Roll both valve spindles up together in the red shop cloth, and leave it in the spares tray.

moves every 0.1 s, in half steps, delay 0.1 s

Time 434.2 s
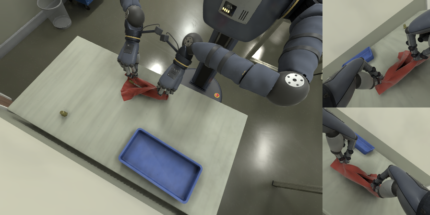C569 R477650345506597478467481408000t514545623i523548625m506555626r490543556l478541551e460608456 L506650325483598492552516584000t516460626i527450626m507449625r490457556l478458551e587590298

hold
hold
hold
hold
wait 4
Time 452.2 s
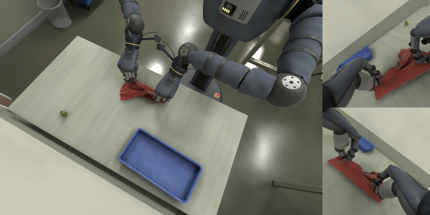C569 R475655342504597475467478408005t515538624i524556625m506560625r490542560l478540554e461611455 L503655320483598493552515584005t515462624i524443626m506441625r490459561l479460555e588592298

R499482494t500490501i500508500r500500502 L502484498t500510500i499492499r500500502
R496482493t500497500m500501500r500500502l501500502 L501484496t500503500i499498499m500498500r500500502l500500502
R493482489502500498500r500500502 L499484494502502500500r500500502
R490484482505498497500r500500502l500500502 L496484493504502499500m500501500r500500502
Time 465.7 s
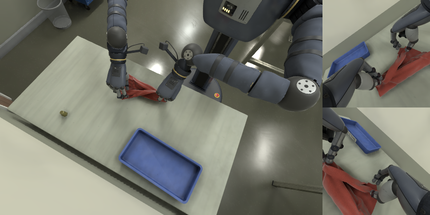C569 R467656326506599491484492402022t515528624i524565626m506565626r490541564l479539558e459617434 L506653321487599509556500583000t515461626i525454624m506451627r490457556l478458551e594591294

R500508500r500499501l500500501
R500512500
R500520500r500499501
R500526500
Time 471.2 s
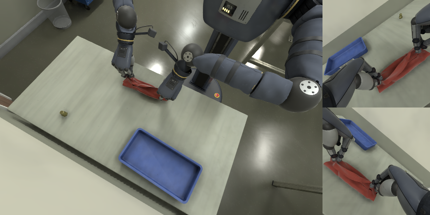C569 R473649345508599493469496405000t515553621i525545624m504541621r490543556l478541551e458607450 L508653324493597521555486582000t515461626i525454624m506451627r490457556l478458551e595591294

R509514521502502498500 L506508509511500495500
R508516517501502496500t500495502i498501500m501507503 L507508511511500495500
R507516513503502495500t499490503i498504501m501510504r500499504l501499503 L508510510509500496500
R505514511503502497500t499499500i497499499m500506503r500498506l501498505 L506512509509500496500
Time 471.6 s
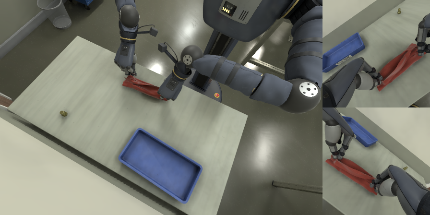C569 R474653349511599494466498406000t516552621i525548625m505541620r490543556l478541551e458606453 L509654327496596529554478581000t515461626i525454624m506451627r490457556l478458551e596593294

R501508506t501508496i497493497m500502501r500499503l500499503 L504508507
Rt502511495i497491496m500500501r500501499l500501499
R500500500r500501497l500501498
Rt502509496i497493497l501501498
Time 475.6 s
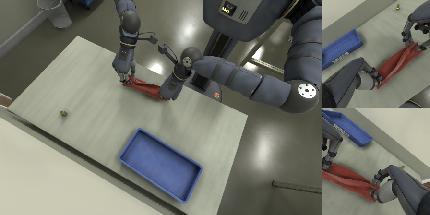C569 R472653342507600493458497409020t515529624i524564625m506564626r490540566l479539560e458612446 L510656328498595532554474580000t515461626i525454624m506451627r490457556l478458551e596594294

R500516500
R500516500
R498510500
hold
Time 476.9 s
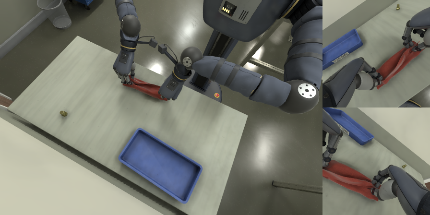C569 R472656342507600493458497409004t515538625i524558625m506554626r490540566l479539560e459613446 L510656328498595532554474580000t515461626i525454624m506451627r490457556l478458551e596594294

Rt500505500i500495500m500495500
Rt499505500i500495500m500495500
Rt499507500i500495500m500495500
Ri500494499
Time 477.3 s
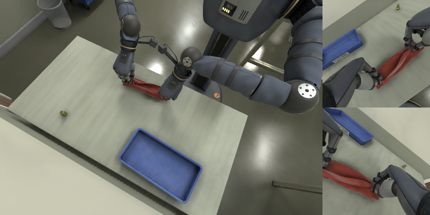C569 R472656342507600493458497409000t515539626i524553626m506551627r490540566l479539560e459613446 L510656328498595532554474580000t515461626i525454624m506451627r490457556l478458551e596594294

Rt499505499i500494499
Rt500510497i499495499m500493497
Rt500515495i498494498m499491495r500500498l500500498
Rt501520493i497493497m499490494r500500497l501500497
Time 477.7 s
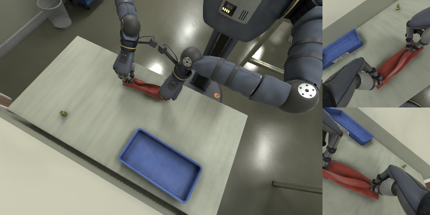C569 R472656342507600493458497409000t516539626i524549625m507550627r490540565l479539559e459613446 L510656328498595532554474580000t515461626i525454624m506451627r490457556l478458551e596594294

hold
Rr500500497l501501497
Ri498494498m498491495r500500497
Rl500500498
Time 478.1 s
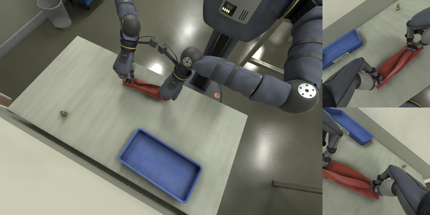C569 R472656342507600493458497409000t516539626i524549625m508550627r490540561l479540555e459613446 L510656328498595532554474580000t515461626i525454624m506451627r490457556l478458551e596594294

Rr500500497l500500498
Rl500500498
Rr500501497l500501498
Rl500501498
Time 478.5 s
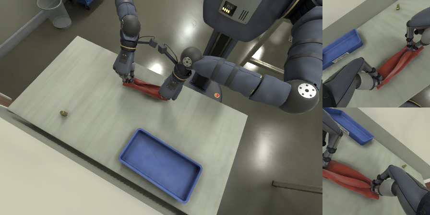C569 R472656342507600493458497409000t516540626i524549625m508550627r491541558l479541553e459613446 L510656328498595532554474580000t515461626i525454624m506451627r490457556l478458551e596594294

hold
Rr499501499l500501499
hold
Rr499502499
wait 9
R503494503
R506490509502500500500 L502502500
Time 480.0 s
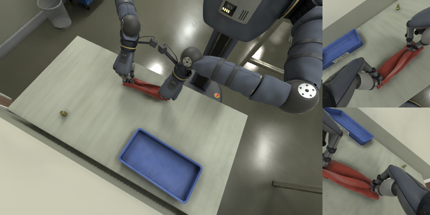C569 R472656342507600493458497409000t516540626i524549625m508550627r490543556l478542551e459613446 L510656328498595532554474580000t515461626i525454624m506451627r490457556l478458551e596594294

R507488511504500499500 L502502502
R509490512505500497500 L503500503
R509494514505500497500
R508498517505500497500 L500500502
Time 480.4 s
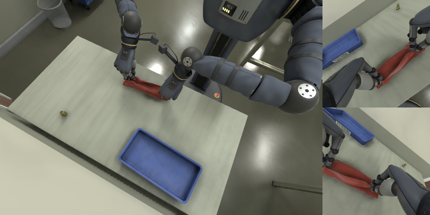C569 R474654345508600497458501409000t516540626i524549625m508550627r490543556l478542551e458611447 L510656328497595532554474580000t515461626i525454624m506451627r490457556l478458551e596594294

R508500519505500497500 L503500503
R511500520506500499500
R511500520508500498500 L502502502
R511502520507500496500 L503502503
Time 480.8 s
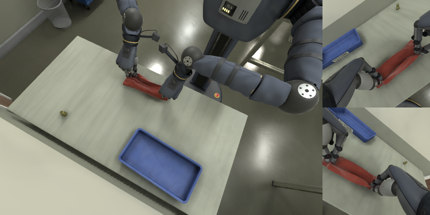C569 R476654350510599501458506409000t516540626i524549625m508550627r490543556l478542551e458609449 L511656329497595532554474580000t515461626i525454624m506451627r490457556l478458551e596594294

R508504519505500497500 L503502503
R508508519505500497500 L503502503
R510510516505500497500 L503500503
R507510515505500497500 L501500504
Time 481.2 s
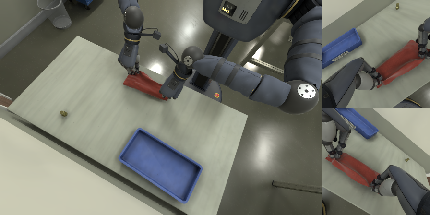C569 R478655354513599505458510410000t516540626i524549625m508550627r490543556l478542551e458608451 L511656330498595532554474580000t515461626i525454624m506451627r490457556l478458551e596594294

R505510513506500499500 L501500504
R505510511506500499500
hold
R500502502
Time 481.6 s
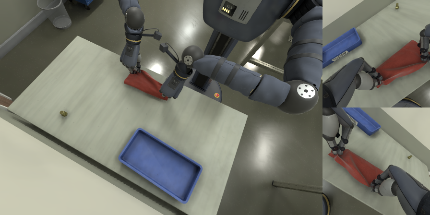C569 R478657356514599509458514410000t516540626i524549625m508550627r490543556l478542551e459608451 L511656330498595532554474580000t515461626i525454624m506451627r490457556l478458551e596594294

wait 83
R500494500496500501500t501521493i498492497m498490495 L500498500t502475490i495508497
R500488500495500503500t501522493 L500494500498500500500t502476491m499511494
R500484498495500503500i497492497 L500490502496500501500t502478492i496508497
R499482496495500503500t501523492m498489494 L500490502496500501500t503479492i498508497
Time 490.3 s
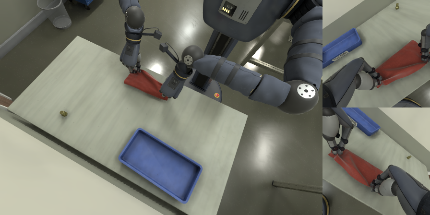C569 R478656356512599507458511410000t516540626i525549625m508551627r490543556l478542551e459607452 L511656330497595531554475580000t514461625i523453625m506451627r490457556l478458551e595593294

R497482497493500504500 L502492500496500501500m499510494
R497482497493500504500m497489494 L502492498497500503500t502480492
R497482497492500502500 L502492498497500503500i497507497
R496480493492500502500 L500492500494500501500t501480493
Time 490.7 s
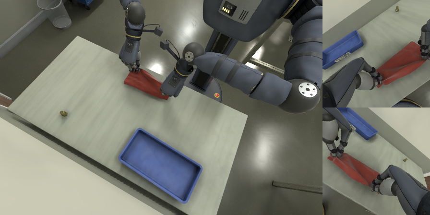C569 R478652355510599501458505409000t516540626i524549625m508551627r490543556l478542551e459605454 L511654330496596529554478581000t515461625i524453625m509451627r490457556l478458551e596592294

R496478491490498502500 L498494500494498501500t501480493
R496478491488498503500 L498494498495498503500m497510495
R494480491489498505500 L499494496495498503500
R493480489491498504500 L499494494495498503500
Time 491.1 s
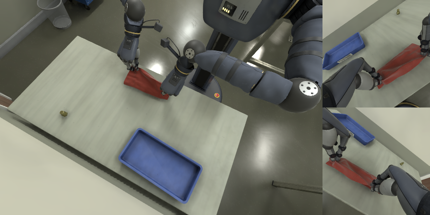C569 R476647353508599494459498409000t516540626i524549625m507551627r490543556l478542551e459603456 L511652329494597524554483582000t515461626i523452625m508450627r490457556l478458551e595591294

R496484491494498501500 L500494498
R497488495496500501500 L500494500496500501500
R500490498 L500492502
R502490502 L503492505
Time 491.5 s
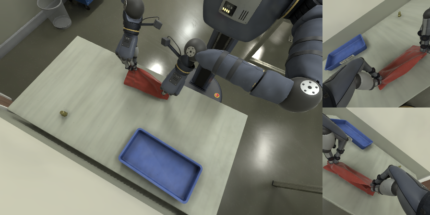C569 R475644351507599490460493409000t516540626i524549625m507551627r490543556l478542551e458603456 L511651329493597521554486583000t515461626i523452625m508451627r490457556l478458551e594590294

R503492505 L504494507
R504492507 L504494509t501481493
R504494507 L505494511
R504496509 L505494513
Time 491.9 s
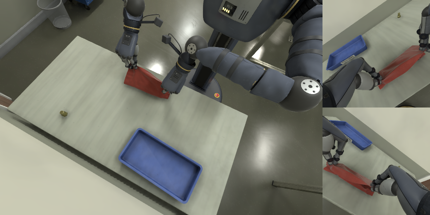C569 R476642352507599489460493409000t516540626i524549625m507551627r490543556l478542551e458601457 L511650331493597521554486583000t515461626i523452625m508451627r490457556l478458551e594590294

R505496511 L508494517
R505496513 L508492519
R507498513 L508492517
R507498513 L507494515
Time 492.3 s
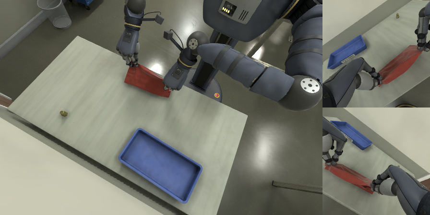C569 R477642354507599489460493409000t516540626i524549625m507551627r490543556l478542551e459599459 L513648334492597521554486583000t515461626i523452625m508451627r490457556l478458551e593589294

hold
hold
hold
R500500500
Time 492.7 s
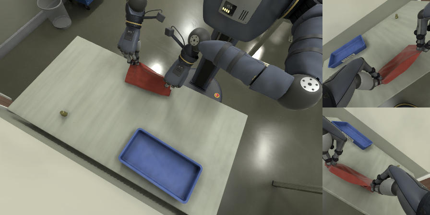C569 R478642356507599489460493409000t516540626i524549625m507551627r490543556l478542551e459598460 L513648336493597521554486583000t515461626i523452625m508451627r490457556l478458551e593589295

hold
hold
hold
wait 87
R503498503 L503498503
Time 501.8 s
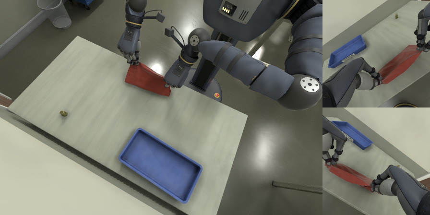C569 R478642356507599489460493409000t516540626i524549625m507551627r490543556l478542551e459598460 L513648335493597521554486583000t515461626i523452625m508451627r490457556l478458551e593589295

R503496505 L503496505
R503496505 L504496507e500504500
R504496507 L504496509e500506500
R504496507 L505496511
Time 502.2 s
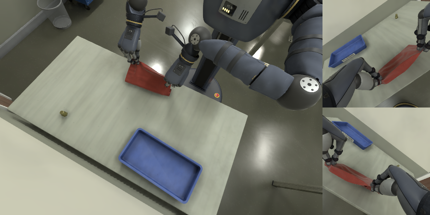C569 R478641357507599490460493409000t516540626i524549625m507551627r490543556l478542551e459596461 L514647337493597521554486583000t515461626i523452625m508451627r490457556l478458551e593589295

R504496507 L504496509
R504494507 L502496510
R504494507 L502494510
R504494507 L504494509
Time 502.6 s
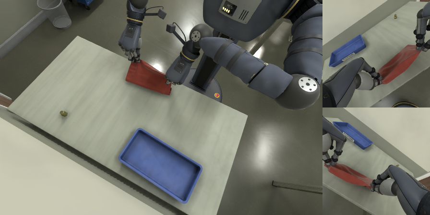C569 R479640359507599489460493409000t516540626i524549625m507551627r490543556l478542551e460594463 L515646339493597521554486583000t515461626i523452625m508451627r490457556l478458551e592589295

R506496509 L506494509
R506496509 L506496509
R504494507 L507496511
R504494507 L504496509
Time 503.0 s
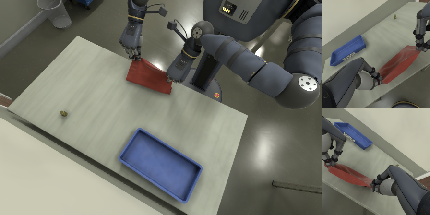C569 R480639360507599489460493409000t516540626i524549625m507551627r490543556l478542551e460592464 L516645341493597521554486583000t515461626i523452625m508451627r490457556l478458551e591589295

R504496507 L504494507
R504498507 L506496507
R503498505 L506496507
hold
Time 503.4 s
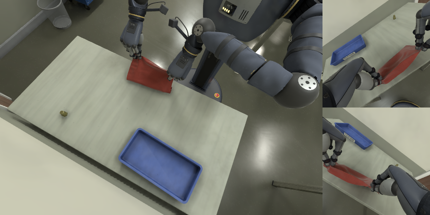C569 R480638362507599489459493409000t516540626i524549625m507551627r490543556l478542551e461590466 L517644343493597521554486583000t515461626i523452625m508451627r490457556l478458551e591588296

hold
hold
hold
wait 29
R501510506505498497500 L503508503507498496500
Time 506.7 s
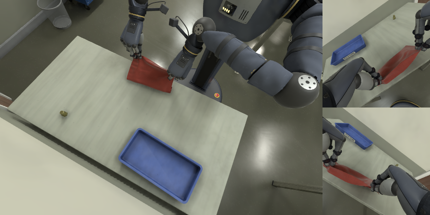C569 R480638362507599489460493409000t516540626i524549625m507551627r490543556l478542551e461590466 L517644343493597521554486583000t515461626i523452625m508451627r490457556l478458551e591588296

R504520509511498493500 L503516505515498495500
R506526509513500493500 L504518507517498494500
R506526507515498495500 L504518507517498492500
R504524507515498495500 L504518507517500492500
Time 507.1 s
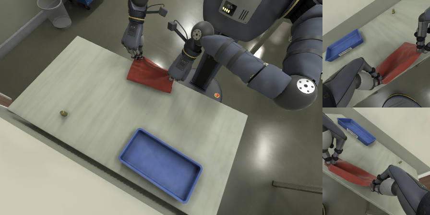C569 R482643364511599499461504408000t516540626i524549625m507551627r490543556l478542551e460593464 L518648345497594533551473582000t515461626i523452625m508451627r490457556l478458551e592592295

R504522507515498495500 L504518507517500492500
R502524510515498495500 L503518505519498492500
R504526509517498492500 L503520505519498492500
R504526507517498492500 L503522503519498494500
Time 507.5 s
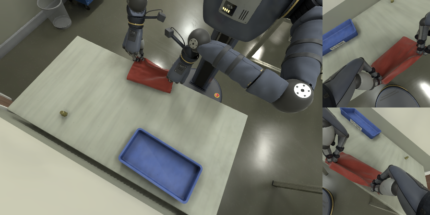C569 R482649367516598511463516409000t516540626i524549625m507551627r490543556l478542551e459597461 L518652347502589545549460578000t515461626i523452625m508450627r490457556l478458551e594596295

R503526505515498495500 L503522503517498494500
R501524504510498498500 L500518502504498499500
R500520502504500499500 L500516502489498505500
R501518504 L500514500481500508500
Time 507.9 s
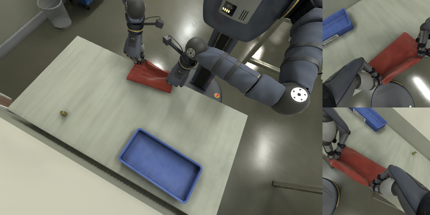C569 R483654368519596519464524410000t516541626i524549625m507551627r490543556l478542551e459601458 L519656347502588548547457577000t515461626i523452625m508450627r490457556l478458551e595599295

R502518502 L500512500479500509500
R500514500496500501500 L500510498479500509500
R500510498494500501500 L500508498477500509500
R500508498495500503500 L500506498475500510500
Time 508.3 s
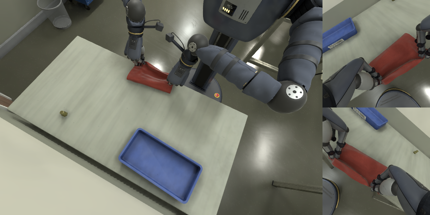C569 R483657368518597516464522409000t516541626i524549625m507551627r490543556l478542551e459601459 L518659346496594533550473582000t515461626i523452625m508451627r490457556l478458551e592598296

R500508498495500503500 L498506502477500509500
R500508498494500501500 L500508500477500509500
R500506498494500501500 L500506500479500507500
R500504500 L500504498487500505500
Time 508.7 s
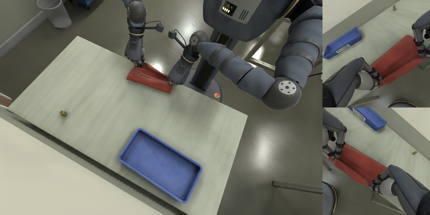C569 R483659367517598512464518409000t516541626i524549625m507551627r490543556l478542551e460601460 L518660345490598517551490586000t515461626i523452625m508451627r490457556l478458551e588598298

hold
hold
hold
hold
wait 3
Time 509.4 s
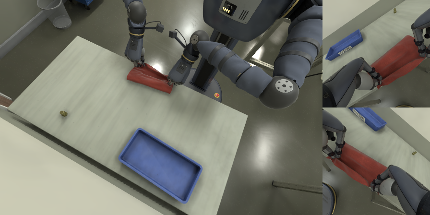C569 R483659367517598512464517409000t516540626i524549625m507551627r490543556l478542551e460600461 L518661345489598515551492586000t515461626i523452625m508451627r490457556l478458551e587598299

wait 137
Rt501518494i498494498m498492495r500500501 L500498502t501484494i499504498m497507495r500500501l500500501
R502498502t500505497i499503500m499502497r500500503l500499501 L501498504t500496497i501493501m498497497r500501504l500500503
R502492502t499492498i500512501m499513499r500498508l500499504 L502492502t500508499i501486501m500485500r500502508l501502506
R500484498498498500500t500487498i501517501m500514499r500498508l501498507 L502484500t500511499i501483501m500485499r500501505l501502506
R500478490492490500500t500485499i500515499m500512500 L498478498498498500500t500512500i500485500m500488500
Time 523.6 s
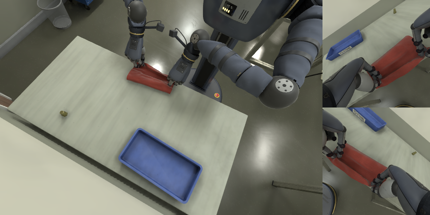C569 R483657367516598512464517408010t515535624i524559627m506561626r490541563l478540555e460600461 L518659346489598515551493586011t515466624i524442626m507438626r490459563l479460557e587597299

R500478482485482499500t500492500i500507499m500505500r500499503 L491476498498496500500t500506500i500492499r500500502l500501503
R498478480483478498500t500498500m500501500l500500502 L489478496498496500500m500499500
R498480482483478496500r500500501 L489480496r500500502
R497488488 L493486497498498500500r500500502
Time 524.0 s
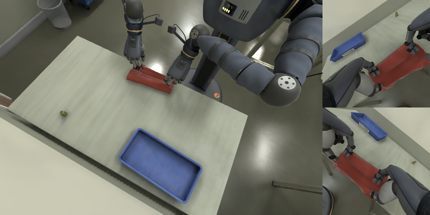C569 R483653363517598503479506403024t515527624i524566626m506566626r490540566l479540559e460596463 L516654345488598513549494587023t515472624i524434625m506434625r490459565l479461559e586594299

R499496496496496499500
hold
Li500501500
hold
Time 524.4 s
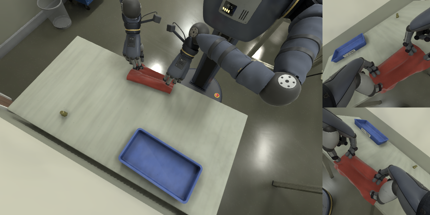C569 R482652362518598501480505402023t515528624i524566626m506566626r490540566l478540560e460596463 L516654345488599513548495587023t515472624i524434625m506434625r490459566l479461560e585593299

hold
R496500491t500491501i500508500m500509500 L496500493498500500500t500509500i500491500m500491500
R492500481498500502500t500485501i500515500m500515500 L491498486496500501500t500512500i500487500m500487500
R489500476497500503500t500486500 L488500482496500501500
R488500474 L486500483497500503500m500495500
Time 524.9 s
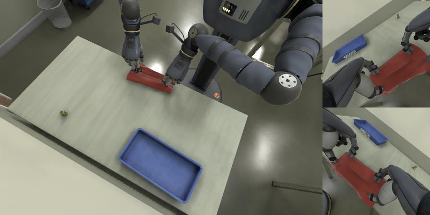C569 R481652359517599500480503402049t515515625i524579626m507579626r490540566l478540560e460599461 L514654342488599511548497587045t515483624i524423625m506423625r490459566l479461560e585593299

R486500474496500501500 L486502483495500503500
R486500474494500501500 L488502482494500501500
R486502474e495510487 L488504484494500501500
R487504476497500503500 L488508484
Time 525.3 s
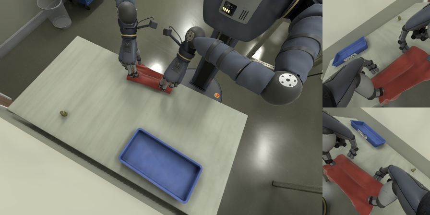C569 R478653353516599497481500402054t515512624i524581626m507581626r490540566l478540560e459603457 L511654338486599507548501587048t515484624i524422625m506422625r490459566l479461560e585592299

R487510476495500503500 L491514486497500503500
R491514477494500501500 L495518489
R493518487496500501500 L499518494
R497520495 L500514498
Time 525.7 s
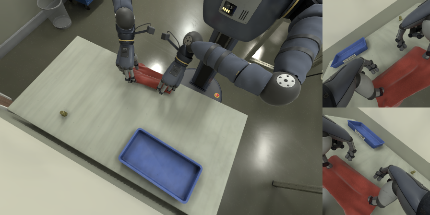C569 R475656348515599494481497402054t515512624i524581626m507581626r490540566l478540560e459606454 L509658336485599505548503587048t515484624i524422625m506422625r490459566l479461560e585594300

R500518498 L500512500
R500516500 L500512500
R500514500 L502510500
R500510500 L502506502
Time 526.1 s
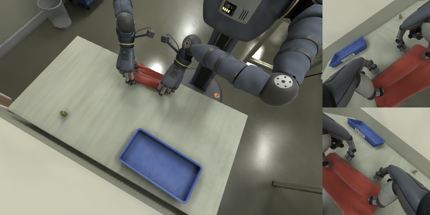C569 R475659348515599494481497402054t515512624i524581626m507581626r490540566l478540560e459607454 L509660336485599505548503587048t515484624i524422625m506422625r490459566l479461560e585595300

hold
L500500500
hold
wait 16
R500506500503500503500t500503500i500498500m500498500 L500502500499500496500t500498500i500501500m500501500
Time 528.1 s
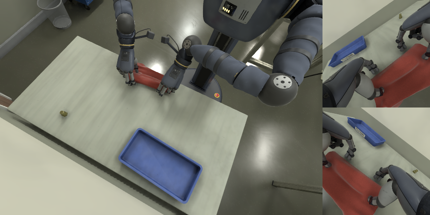C569 R475660348515599494481496402054t515512624i524581626m507581626r490540566l478540560e459607454 L509660336485599505548503587048t515484624i524422625m506422625r490459566l479461560e585595300

R502510498505500505500t500511500i500490500m500489500 L498504500498500492500t500490500i500510500m500510500
R502506498505500503500t500513500i500488500m500487500 L498504498t500497500i500501500m500501500
Rt500507500i500492500m500496500 Lt500493499i499503500m500503499r500500498l500500499
Rt500505499i499497499m500498499r500500499 Lt500497500i500504500m500505500r500501500l501500500
